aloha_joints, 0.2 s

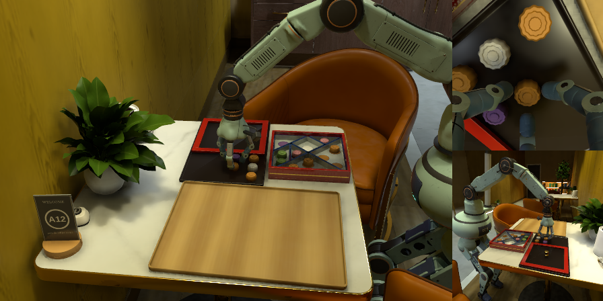R joints -5 46 78 -1 46 -28, 570 55 786, 0 0 -100, 83 56 0, 36, tips 0 -26 147, 22 13 147, -23 13 147. Torso joints 230. Base. Camera 216 1231 1538, 26 -82 -50, -96 -29 -2
[-0.089, 0.811, 1.358, -0.015, 0.802, -0.496, 0.25, 0.000, -0.026, 0.147, 0.022, 0.013, 0.147, -0.023, 0.013, 0.147, 0.230, 0.000, 0.000, 0.000]

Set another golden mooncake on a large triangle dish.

[-0.090, 0.826, 1.353, -0.015, 0.793, -0.495, 0.26, 0.000, -0.027, 0.147, 0.023, 0.013, 0.147, -0.023, 0.013, 0.147, 0.230, 0.000, 0.000, 0.000]
